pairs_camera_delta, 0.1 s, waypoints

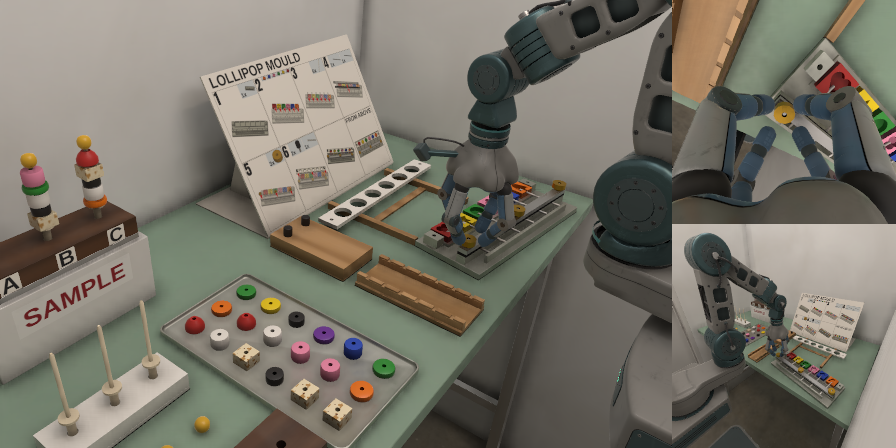R 224 9 985, -4 85 52, 76 -31 57, 36, tips 0 -28 157, 28 0 157, 0 28 157, -28 0 157. Base. Camera 1434, 4 -85 -52

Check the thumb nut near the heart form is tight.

position x=+0 y=+4 z=+2 rotation rx=-0.2 ry=+1.4 rz=+1.1 thumb thumb_x=+0 thumb_y=+0 thumb_z=-1 index index_x=+1 index_y=+0 index_z=+0 middle middle_x=+0 middle_y=+0 middle_z=+0 ring ring_x=+0 ring_y=+0 ring_z=+0 | base forward=+0 left=+0 turn_left=+0.0
